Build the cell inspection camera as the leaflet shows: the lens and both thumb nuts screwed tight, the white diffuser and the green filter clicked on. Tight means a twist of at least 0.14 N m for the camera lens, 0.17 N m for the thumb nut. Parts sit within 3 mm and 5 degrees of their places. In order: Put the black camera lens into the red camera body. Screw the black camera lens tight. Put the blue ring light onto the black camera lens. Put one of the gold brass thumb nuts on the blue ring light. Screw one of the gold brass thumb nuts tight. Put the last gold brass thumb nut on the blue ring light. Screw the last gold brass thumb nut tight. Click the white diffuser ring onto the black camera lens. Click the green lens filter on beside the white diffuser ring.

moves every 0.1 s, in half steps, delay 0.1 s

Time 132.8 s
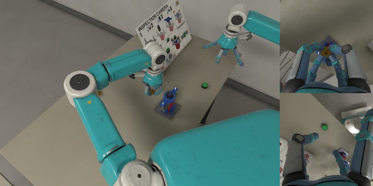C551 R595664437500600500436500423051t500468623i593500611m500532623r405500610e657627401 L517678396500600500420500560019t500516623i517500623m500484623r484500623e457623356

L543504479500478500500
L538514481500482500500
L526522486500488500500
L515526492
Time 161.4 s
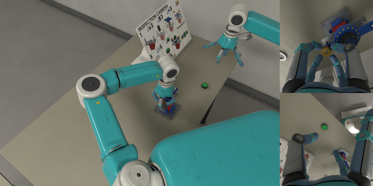C551 R595665437500600500436500423051t500468623i593500611m500532623r405500610e656627401 L526690392500600500519500598031t500522623i522500623m500478623r478500623e461632360

L500496497500388500500
L500498497500388500500
L500498497500388500500
L501496499500388500500
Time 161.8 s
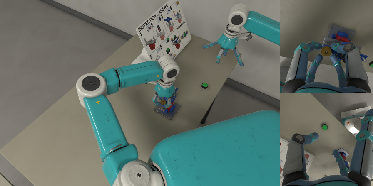C551 R595664437500600500436500423051t500468623i593500611m500532623r405500610e656627401 L526690392500600500441500580031t500522623i522500623m500478623r478500623e461631359

L501496499500390500500
L501502499500406500500
L501508499500430500500
L501506499500462500500
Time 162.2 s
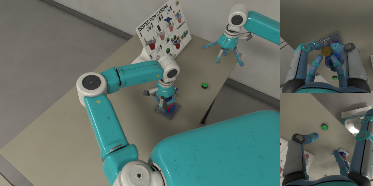C551 R595664437500600500436500423051t500468623i593500611m500532623r405500610e656627401 L526690392500600500402500520031t500522623i522500623m500478623r478500623e462631360

L501500499500486500500
hold
hold
Lt500495500i496500500m500505500r505500500
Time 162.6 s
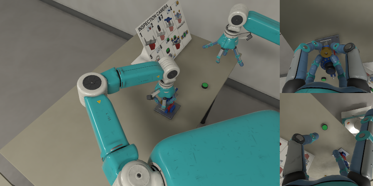C551 R595664437500600500436500423051t500468623i593500611m500532623r405500610e656627401 L526691392500600500400500508031t500522623i522500623m500478623r478500623e462631360

hold
Lt500495500i496500500m500506500r505500500
Lt500496500i495500500m500506500r505500500
Lt500500499i501500500m500501500r505500500
L499500499t500496498i496500498m500505497r504500498
